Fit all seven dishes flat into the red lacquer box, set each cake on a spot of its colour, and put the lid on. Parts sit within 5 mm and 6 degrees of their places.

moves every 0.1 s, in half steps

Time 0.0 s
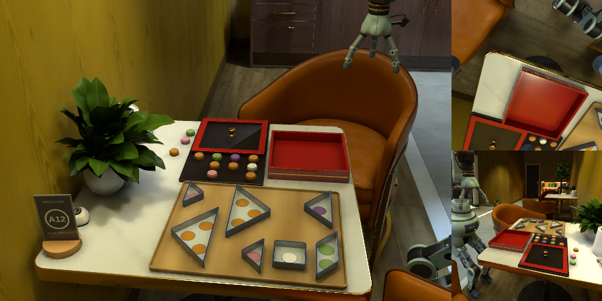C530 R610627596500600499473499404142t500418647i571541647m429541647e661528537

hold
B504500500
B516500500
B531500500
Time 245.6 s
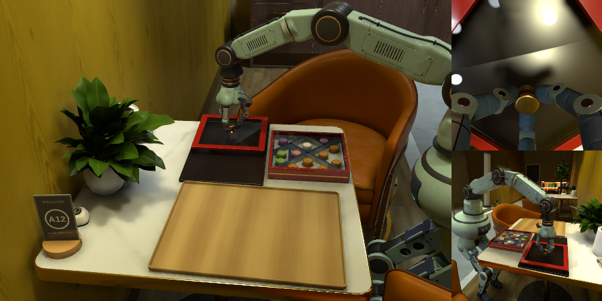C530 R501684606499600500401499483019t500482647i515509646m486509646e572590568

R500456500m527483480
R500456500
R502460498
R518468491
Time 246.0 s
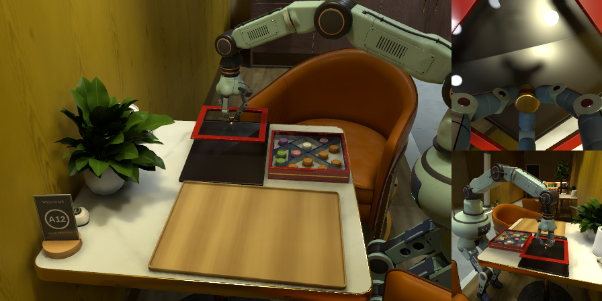C530 R501676606499600500401499483019t500482646i515510646m486508646e574585568

R534478480
R548488470
R555494465
R557498463i473481480m526485481
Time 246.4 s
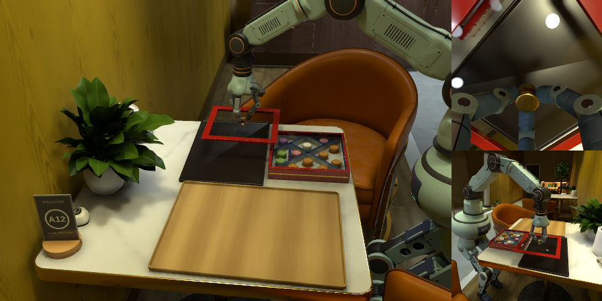C530 R510674600499600500401499483018t500482646i515510646m487508646e579571564

R557498463
R559498464
R559498466
R559498466
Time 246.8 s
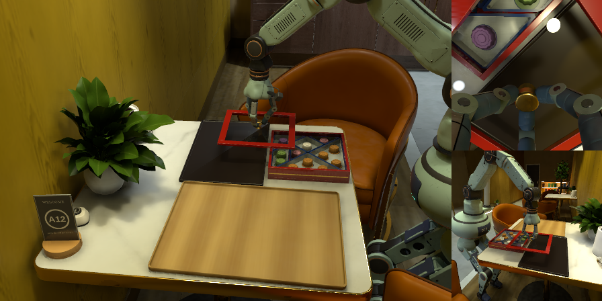C530 R525674592499600500401499483018t500482646i515510646m487508646e586560560

R557498465i473480480m526486482
R559498464
R559496464
R557496465
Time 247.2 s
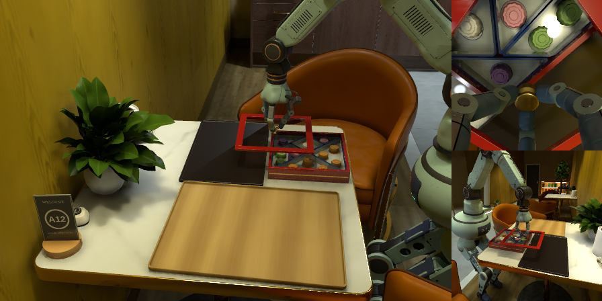C530 R536674585499600500401499483018t500482647i516509646m487508646e592551556

R555496467
R555496465
R557496465
R557498465
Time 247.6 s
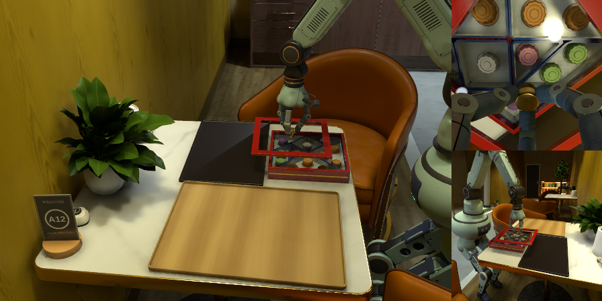C530 R550674576499600500401499483018t500482646i516509646m487508646e598544552

R555498465i473480479m525486482
R553500467
R548504472
R529510485
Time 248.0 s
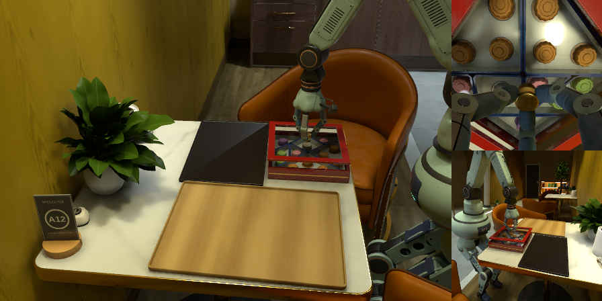C530 R561675570499600500401499483018t500482647i516509646m488508646e604540548

R511514494
R502514498
R500508500
R500502500
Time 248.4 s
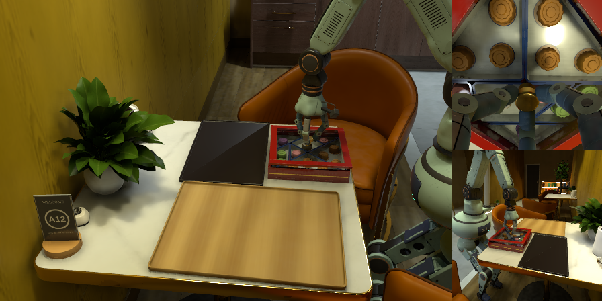C530 R561677569500600500401499483018t500482647i516509646m488508646e602541549

hold
hold
R500500500
Rt501524486i473479478m524486483
R500500500500502500500
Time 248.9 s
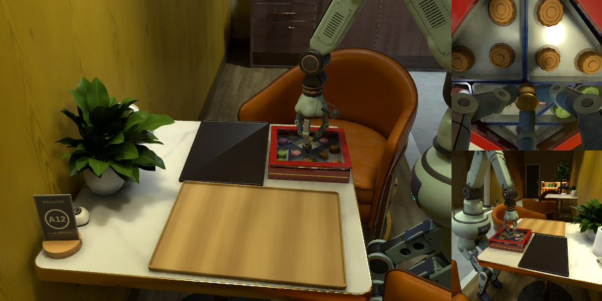C530 R561678569499600500401499484018t500482646i516509646m488508646e602541549

hold
R502500502500502500500
R502502502500504500500
hold
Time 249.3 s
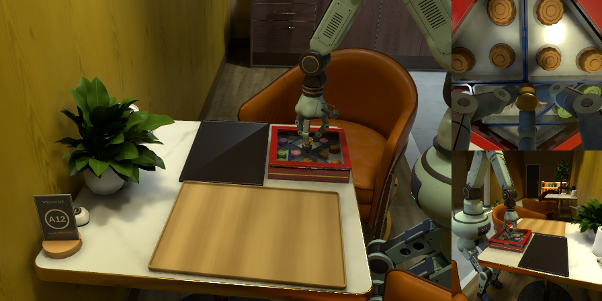C530 R561678570499600500401499486018t500482646i516509646m488508646e602541549

R500500500500502500500
R498500500
Rt501524486m523486484
hold
hold
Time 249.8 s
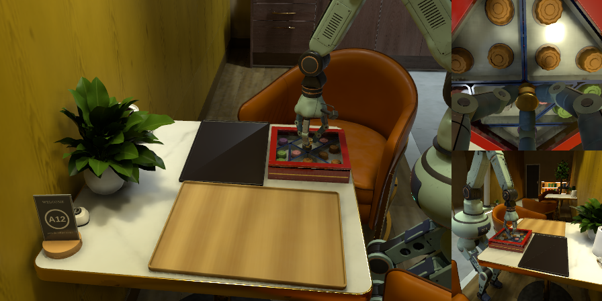C530 R561679570499600500401499487018t500482646i516509646m488508646e602542549

R502500500500502500500
R500502500500504500500
R500504500
R500504500500502500500
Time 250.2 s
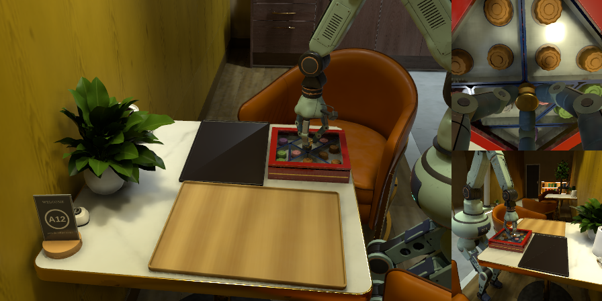C530 R561679570499600500401499488018t500482646i516509646m488508646e601542550

R500506500
R500508500t501524487m522486485
R500510500t501524487
R502512500t501524486
Rt501524487
Rt501523487
Rt501523487
Rt501523487m521486486
R502512500t501523487
R502514500t501523487
R502518500t501523487
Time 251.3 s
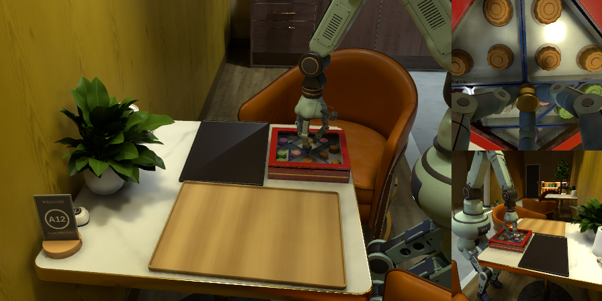C530 R561679570499600500401499489018t500482646i516509646m488508646e601542550

R502520500i471484480m526484480
R502520498
R502522498
R500524498
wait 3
R502522498
R502518498
R500516498
R500512498
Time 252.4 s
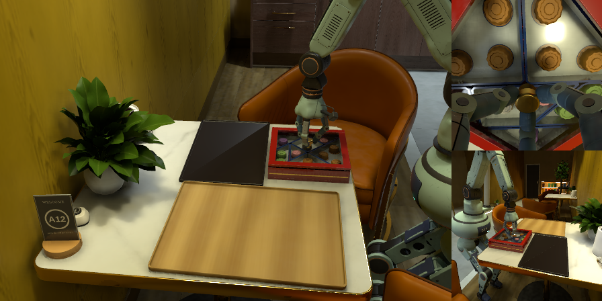C530 R561680570499600500401499489018t500482646i516510646m488508645e601542550

R502508498
R500506500
R500504500
R500502500
R500502502
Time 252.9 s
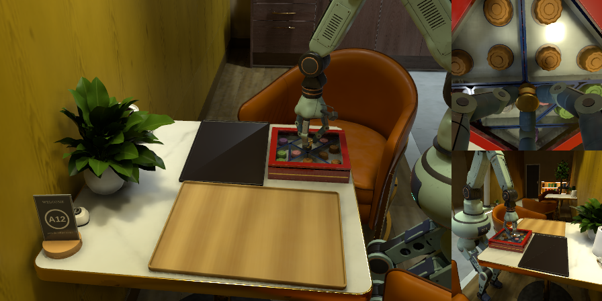C530 R561679570499600500401499489018t500482646i516510646m488508645e601542550

hold
R499502504
hold
hold
